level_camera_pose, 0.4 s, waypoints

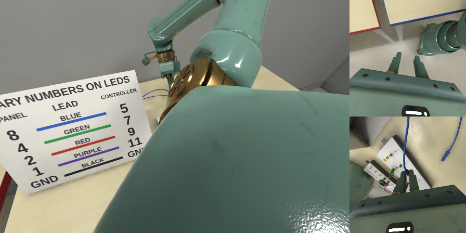R -6 370 440, 19 92 -35, 6 35 94, 9. L -302 309 -301, 2 93 38, 100 0 -5, 34. Base. Head -82 50. Camera 493, 0 77 64, 100 0 0
R499592360519592465506535594009 L424577175502593538600500495034 B500500500 E500500

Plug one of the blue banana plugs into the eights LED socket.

R500588351509588453465546581000
